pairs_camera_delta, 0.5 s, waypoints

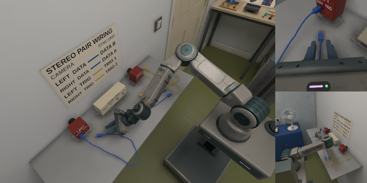R -156 204 825, -78 49 38, -20 -78 60, 26. Base. Camera 821, -4 -61 -80

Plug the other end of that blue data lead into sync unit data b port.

position x=-41 y=+23 z=+13 rotation rx=-0.3 ry=+1.4 rz=+1.8
